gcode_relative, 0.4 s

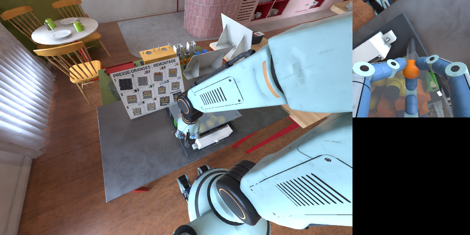R 234 46 965, 0 -1 -100, 86 51 0, 17, tips 0 -16 144, 14 7 144, -15 9 145. Base. Camera 38 183 1488, 49 -21 -85, -38 -92 0

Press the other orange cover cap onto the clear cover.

G91 G1 X-0.9 Y0.4 Z2.5 A0.0 B0.0 C0.0 S30.6
M100 (thumb) 0.0 -10.8 2.3
M100 (index) 10.2 6.3 2.7
M100 (middle) -10.0 5.1 2.5
